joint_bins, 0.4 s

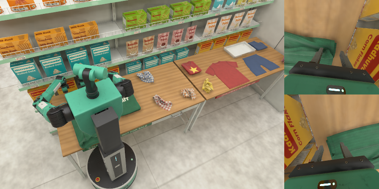R joints 58 9 -73 57 61 -83 -39, 672 -44 846, -6 3 -100, -99 11 6, 58. L joints 59 17 -74 58 -115 82 122, 690 133 846, -7 -2 -100, 99 -11 -7, 58. Torso joints 769. Base. Camera -728 154 2359, 52 -36 -77, -52 -85 4

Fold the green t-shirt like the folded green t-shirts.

125 123 127 116 126 135 123 139 125 123 126 117 126 121 124 142 128 128 128 128
